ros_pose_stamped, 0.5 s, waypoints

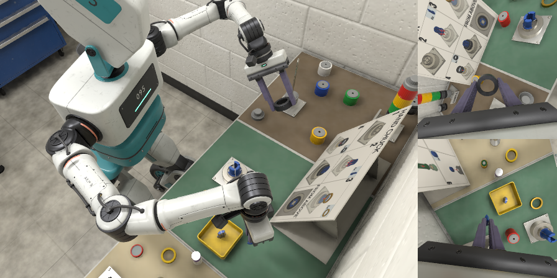R 587 -245 116, 0 0 -100, -64 77 0, 9. L 546 196 151, 52 -24 -82, -85 -26 -46, 58. Camera 661 -535 970, -29 51 -81, 92 39 -8
right_pose: {position: {x: 0.5868, y: -0.2447, z: 0.1158}, orientation: {x: -0.341, y: 0.940, z: 0.000, w: 0.001}}
right_gripper: {position: 0.0086}
left_pose: {position: {x: 0.5458, y: 0.1961, z: 0.1514}, orientation: {x: -0.740, y: 0.603, z: -0.290, w: 0.075}}
left_gripper: {position: 0.0584}

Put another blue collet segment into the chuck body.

right_pose: {position: {x: 0.5583, y: -0.2036, z: 0.1448}, orientation: {x: -0.658, y: 0.753, z: 0.000, w: 0.002}}
right_gripper: {position: 0.0062}
left_pose: {position: {x: 0.5458, y: 0.1959, z: 0.1523}, orientation: {x: -0.740, y: 0.604, z: -0.287, w: 0.076}}
left_gripper: {position: 0.0487}
